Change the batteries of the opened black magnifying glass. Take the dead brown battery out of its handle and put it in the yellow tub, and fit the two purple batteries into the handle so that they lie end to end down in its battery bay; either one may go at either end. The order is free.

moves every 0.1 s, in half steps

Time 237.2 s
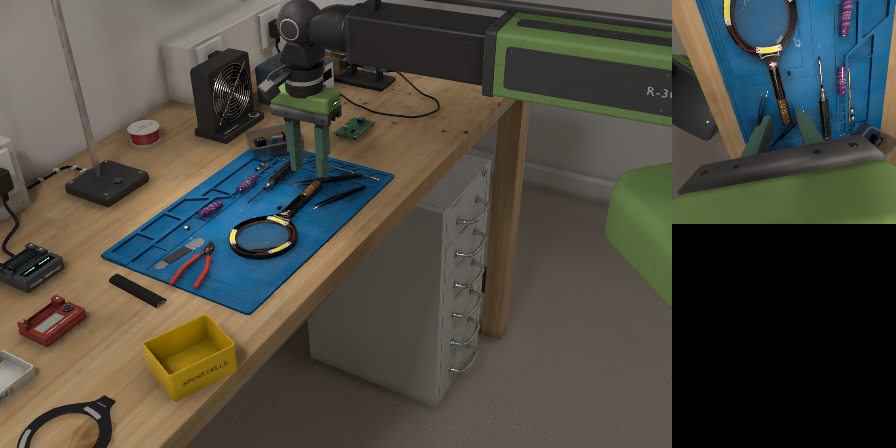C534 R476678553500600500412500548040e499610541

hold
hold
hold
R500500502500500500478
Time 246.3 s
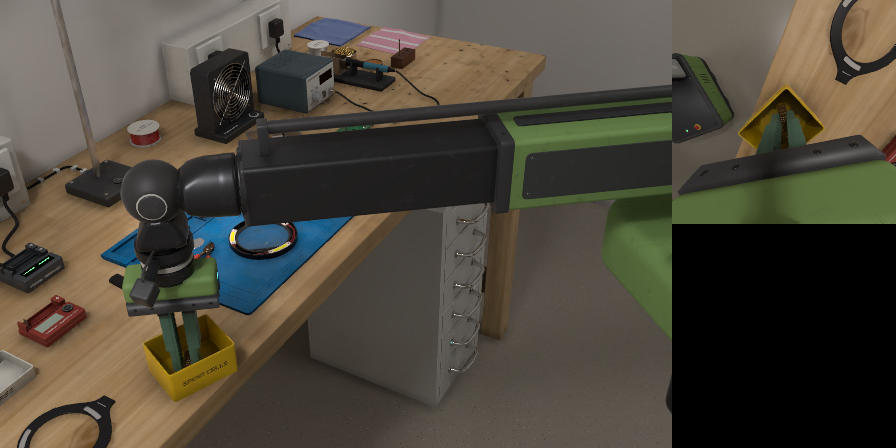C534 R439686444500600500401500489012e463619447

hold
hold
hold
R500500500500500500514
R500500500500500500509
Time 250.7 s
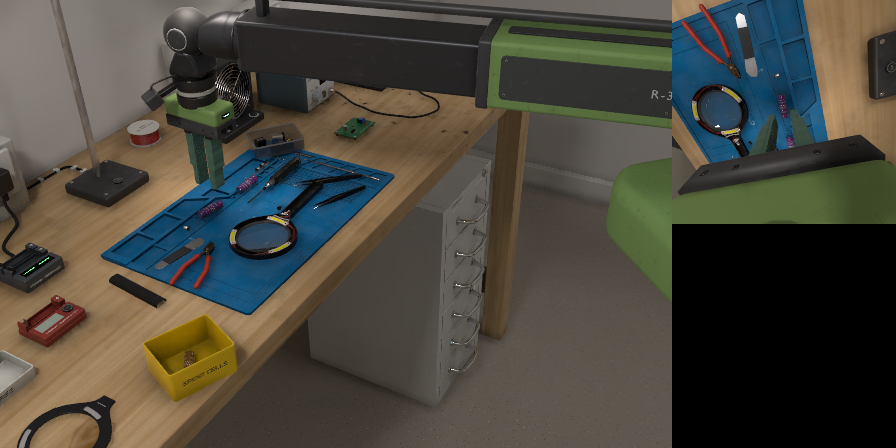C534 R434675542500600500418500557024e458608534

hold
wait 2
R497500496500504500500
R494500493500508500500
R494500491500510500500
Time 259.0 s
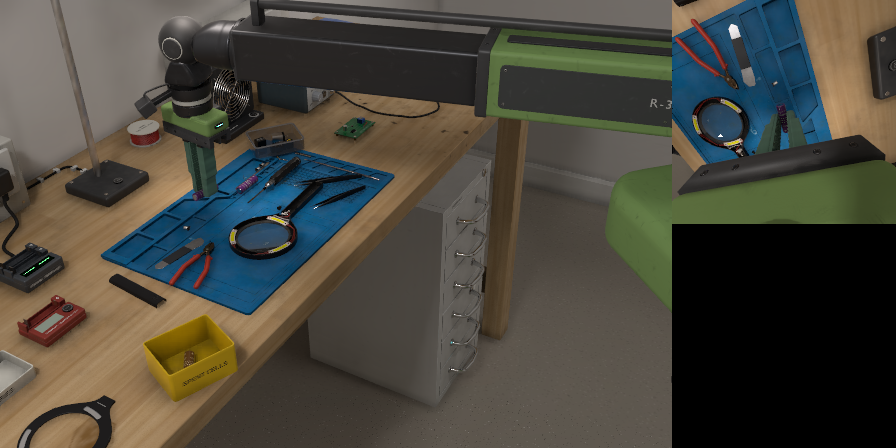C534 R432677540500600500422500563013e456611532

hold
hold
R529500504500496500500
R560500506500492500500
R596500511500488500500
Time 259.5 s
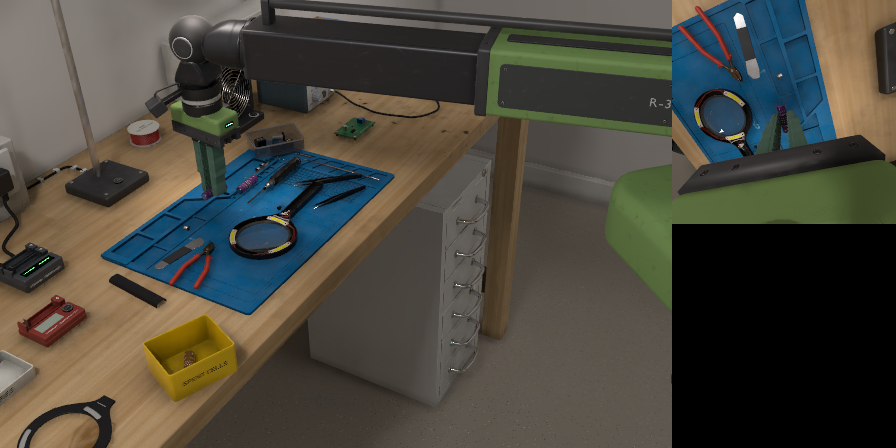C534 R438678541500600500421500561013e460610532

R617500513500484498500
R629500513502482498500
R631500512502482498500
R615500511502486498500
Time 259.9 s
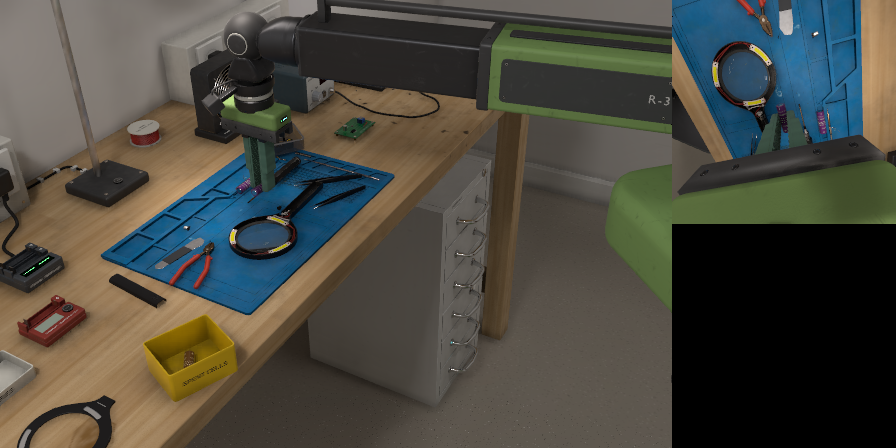C534 R459677543500600501415499553013e480610533

R592500510500488498500
R563500508500492498500
R540500504500494498500
R521500502
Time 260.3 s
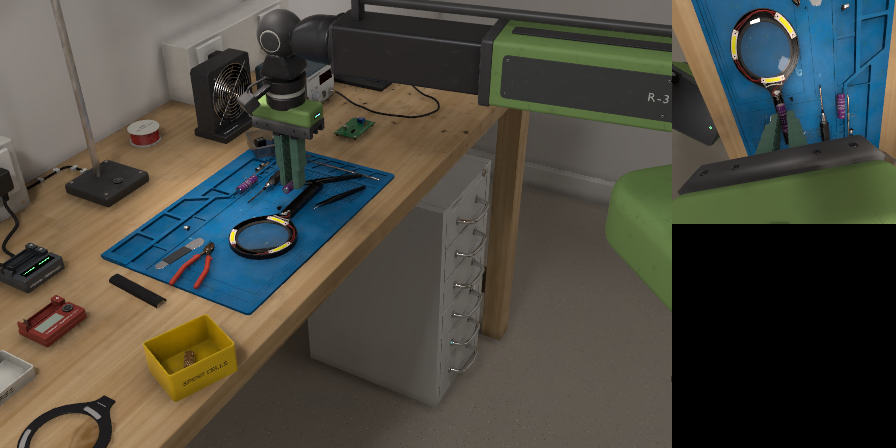C534 R470677544500600500412500548013e492610533

hold
R504500501
hold
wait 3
R500504500
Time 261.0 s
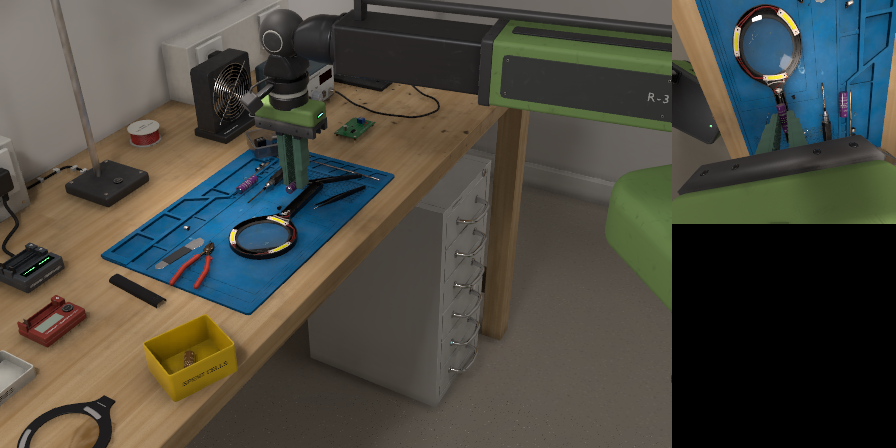C534 R471677544501600500412500548013e493610533

R500518500e500518500
R500534500e500534500
R500546500e500546500
R500544500e500546500
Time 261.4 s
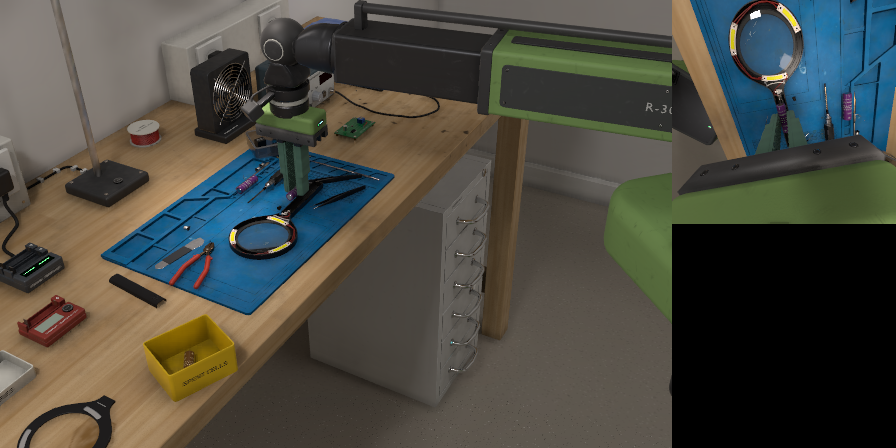C534 R471682544501600500412500548013e493615533

R500532500e500532500
hold
hold
hold
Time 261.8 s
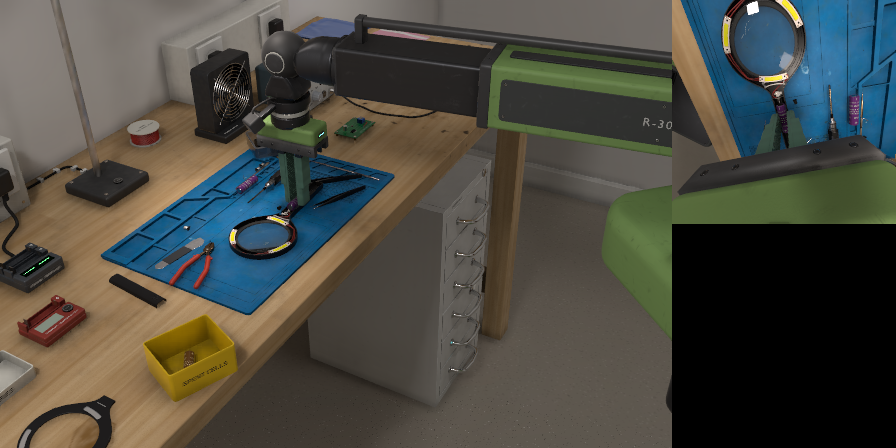C534 R471686544501600500412500548013e493619533

R500498500500500500515
R500498500500500500507
hold
hold
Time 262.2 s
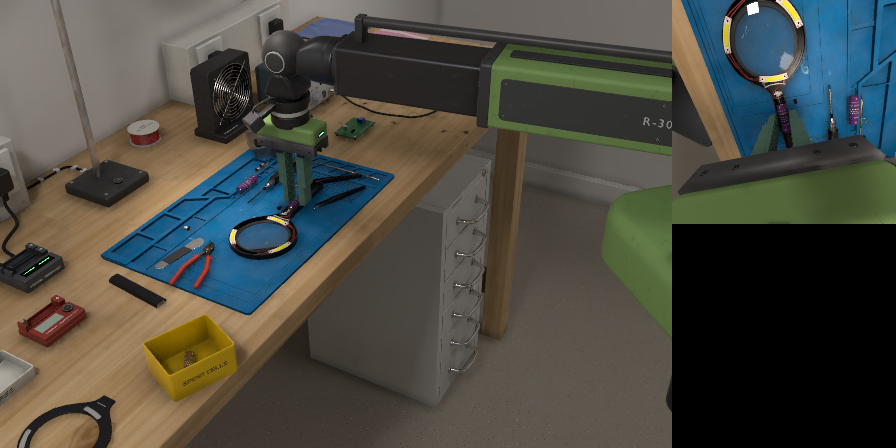C534 R471686544501600500412500548020e493619533

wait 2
R500498500
R500488500e500488500
R500472500e500472500
R500456500e500458500
R500452500e500454500
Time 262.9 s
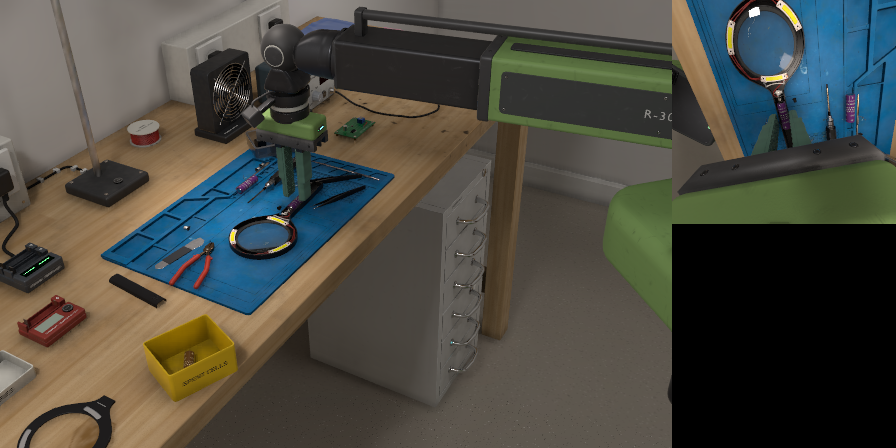C534 R471682544501600500412500548020e493615533

R500462500e500464500
hold
hold
hold
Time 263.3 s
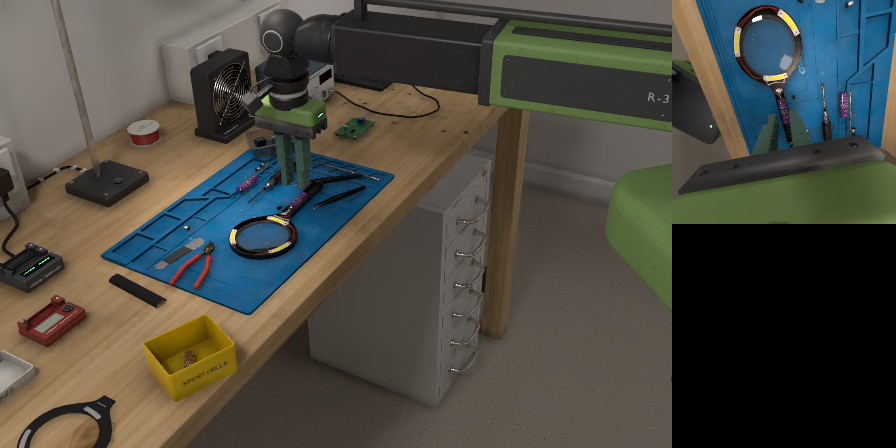C534 R471677544501600500412500548020e493610533

hold
R475500519500502500504
R446500537500504500500
R416500560500506500500
R400500569500506502500
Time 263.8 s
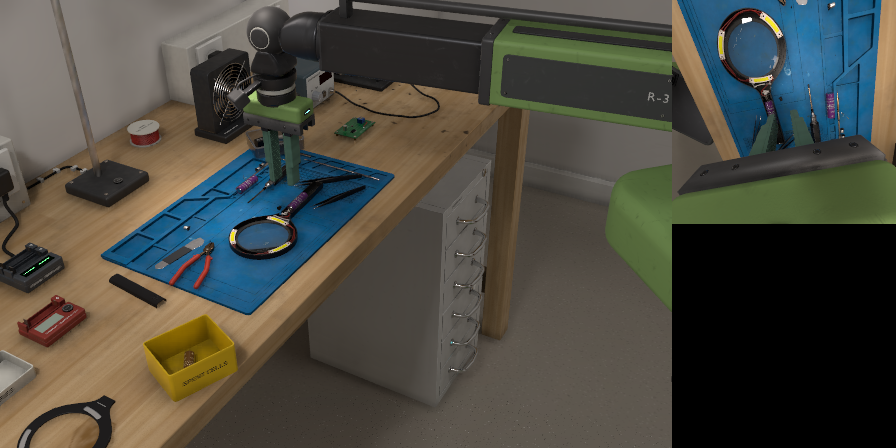C534 R464677548501600500413501549024e486610538

R406500568500506502500
R420500557500506502500
R445500540
R464500524
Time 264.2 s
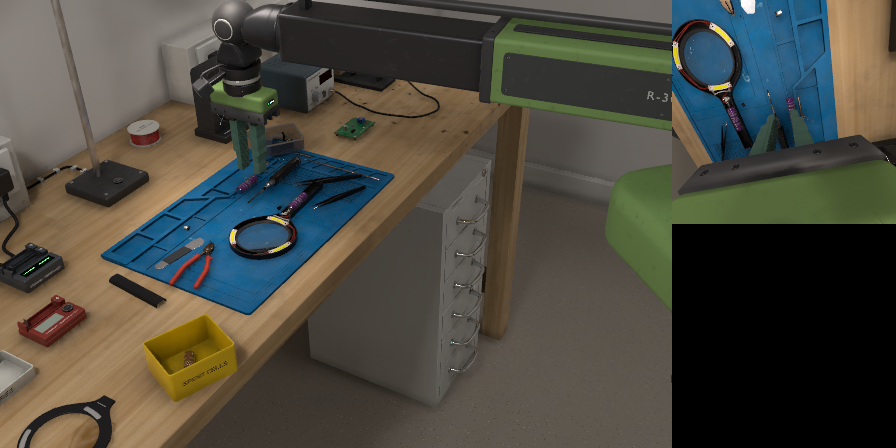C534 R450677559501600500415500552024e472610548

R482500512
hold
hold
hold
hold
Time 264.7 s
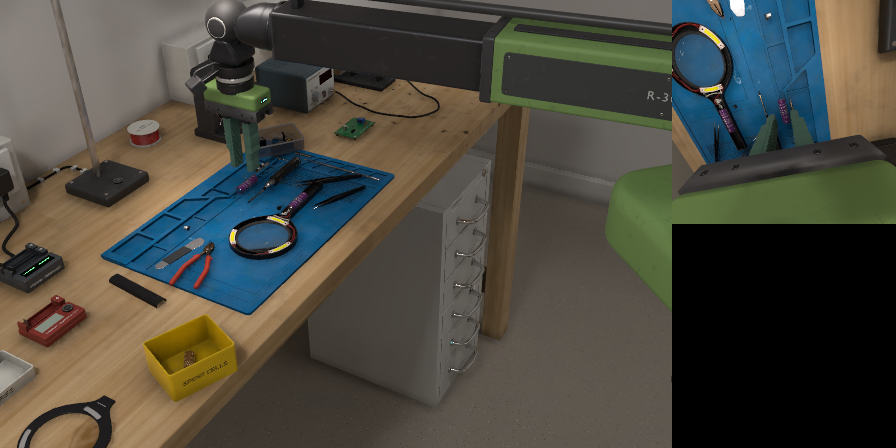C534 R447677560500600500415500553024e470610549

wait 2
R498506500
R498518500e500518502
R500536500e500534502
R500548500e500548502
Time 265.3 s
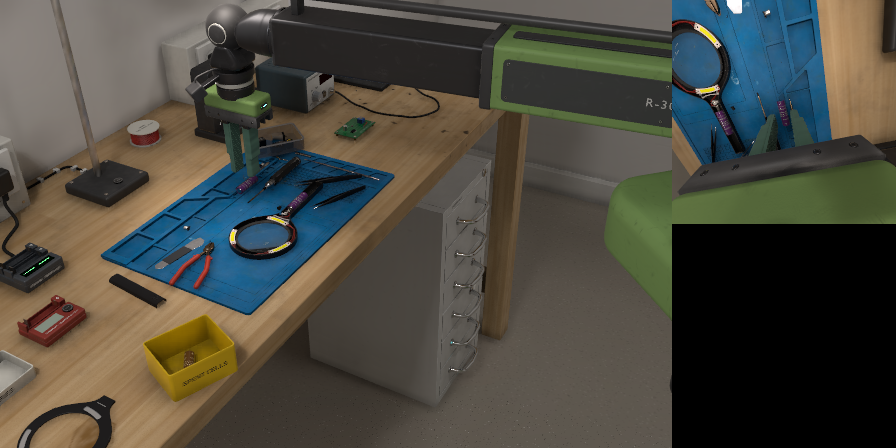C534 R447681560500600500415500553024e470613549

R500550500e500550502
R500538500e500538502
hold
hold
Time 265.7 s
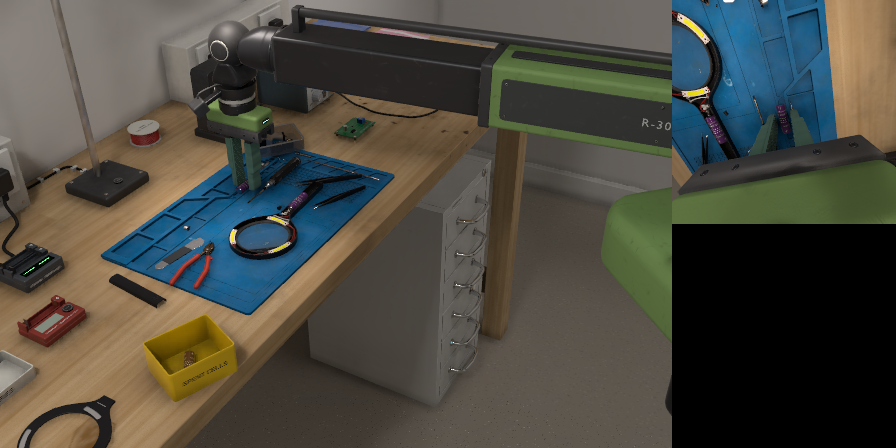C534 R447687560500600500415500553024e470620549

hold
hold
R500500500500500500493
hold
R500500500500500500493
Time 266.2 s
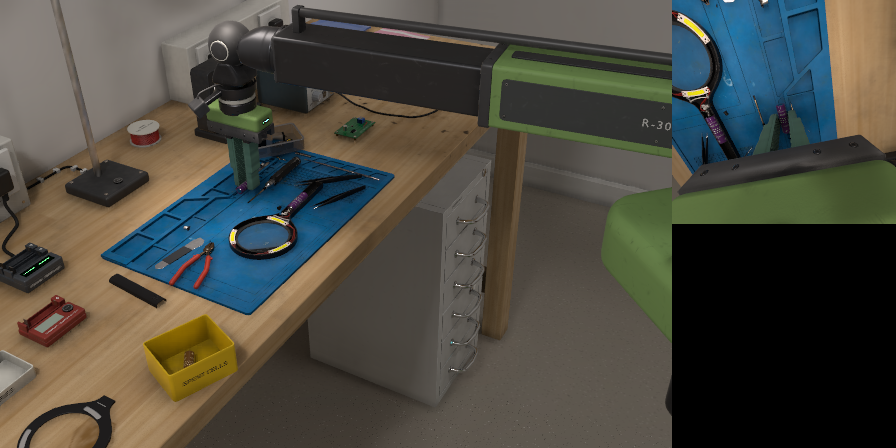C534 R447687560500600500415500553014e470620549

R500500502500500500493
R500500502500500500495
hold
R500500500500500500495
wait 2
R500496500
R500484500e500484502
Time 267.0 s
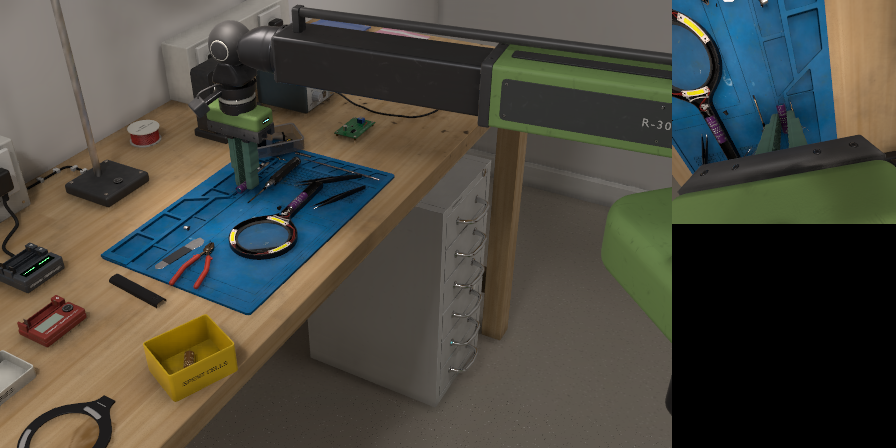C534 R447687560500600500415500553013e470620549

R500466500e500466502
R500452500e500452502
R500448500e500450502
R500460500e500460502
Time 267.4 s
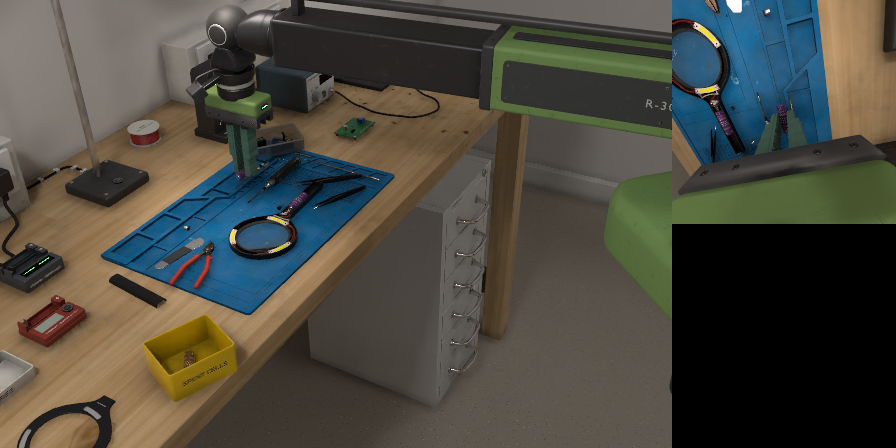C534 R447679560500600500415500553013e470613549

hold
hold
hold
hold
R522500496
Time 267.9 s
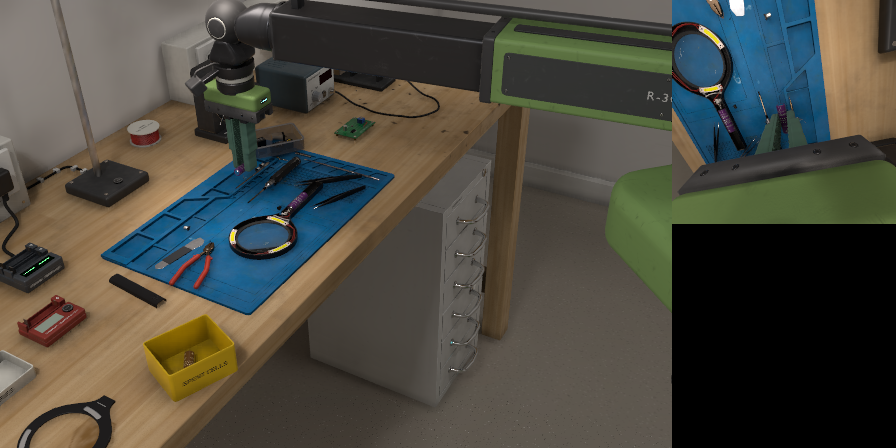C534 R447678560500600500415500553013e470611549

R545500493500498500500
R575500489498496500500
R593498485498496500500
R603500483498496500500
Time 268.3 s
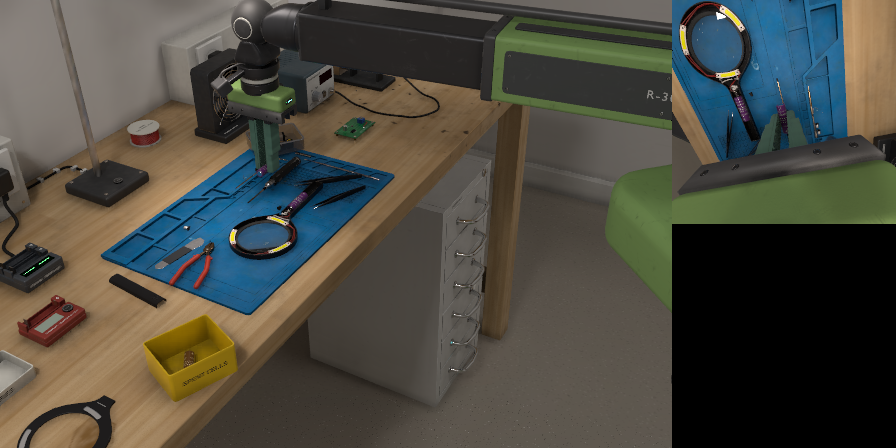C534 R460678558499600500414499551013e480611547

R603500483500494498500
R589500486
R571500490500496498500
R549500492
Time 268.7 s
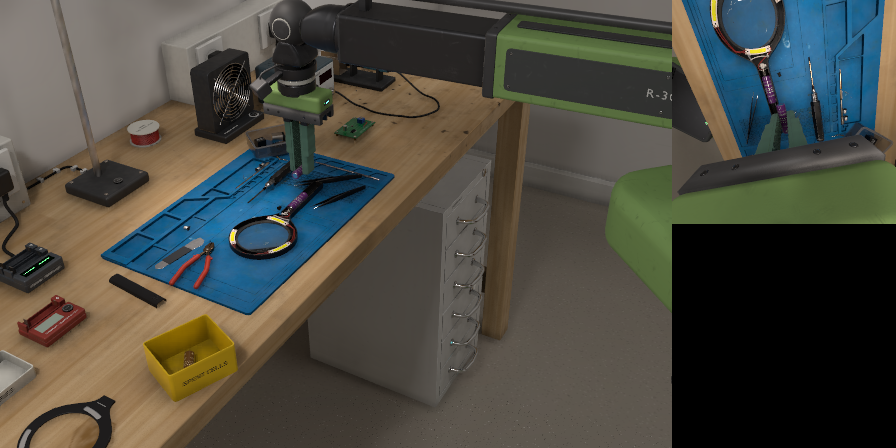C534 R474678556500600500413500549013e495611544

R532500496
hold
R508500498
hold
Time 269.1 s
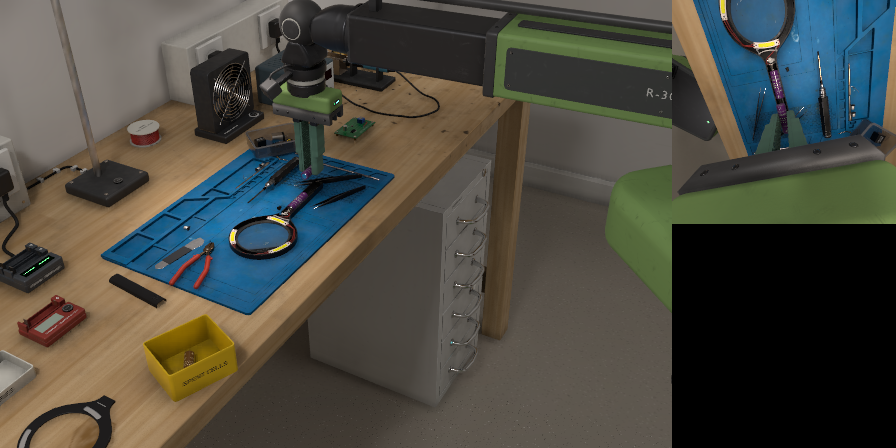C534 R477678555500600499413500548013e499611543

hold
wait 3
R500504502
R500516502e500518500
R500534502e500534500
